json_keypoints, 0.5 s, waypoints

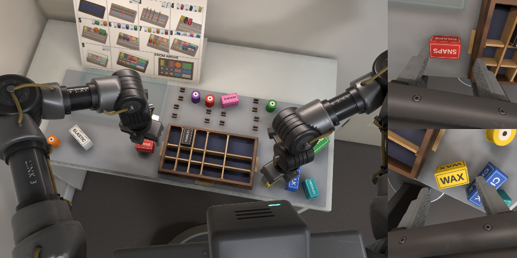R 333 -186 93, 0 0 -100, 48 -88 0, 66. L 469 184 97, 0 -1 -100, -38 -92 0, 66. Base. Camera 103 57 1113, 35 -2 -93, -8 -100 -1
{"right": {"points": [332.9, -186.1, 212.6, 312.2, -148.4, 92.6, 353.4, -224.3, 92.7]}, "left": {"points": [469.3, 185.0, 217.1, 453.1, 144.8, 97.3, 485.7, 223.9, 96.9]}, "base": [0.0, 0.0, 0.000]}

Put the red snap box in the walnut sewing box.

{"right": {"points": [332.1, -185.9, 212.9, 312.2, -147.3, 93.0, 352.6, -223.6, 92.9]}, "left": {"points": [467.5, 199.1, 201.7, 458.1, 156.3, 81.9, 477.2, 240.8, 81.5]}, "base": [0.1, 0.0, 0.000]}
